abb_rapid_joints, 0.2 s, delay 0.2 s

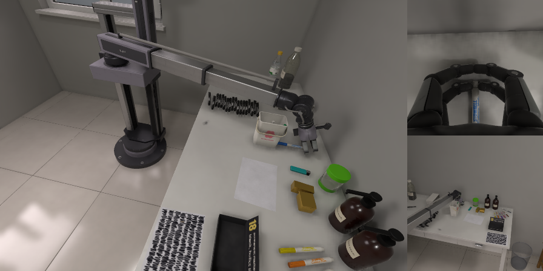R joints -71 304 317 10 -63 68, 411 1159 8, 0 49 -87, 100 0 0, 0, tips 18 -7 129, 18 3 129, -18 12 129, -18 -12 129. Torso joints 642. Camera 1107 750 606, -73 -10 -67, -21 98 7
MoveAbsJ [-70.9,303.6,316.5,10.3,-62.6,68.4], vmax, fine, tool0;
g_MoveTo 0.0;
Set_thumb [18.4,-7.1,129.4];
Set_index [18.4,3.5,129.3];
Set_middle [-18.4,12.1,128.9];
Set_ring [-18.4,-11.8,128.9];
Set_torso [642.4];

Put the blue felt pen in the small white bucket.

MoveAbsJ [-70.9,304.7,317.5,11.3,-60.2,68.0], vmax, fine, tool0;
Set_thumb [18.4,0.0,124.7];
Set_index [18.4,-8.2,121.9];
Set_middle [-18.4,0.8,123.2];
Set_ring [-18.4,-0.7,123.1];
Set_torso [643.2];
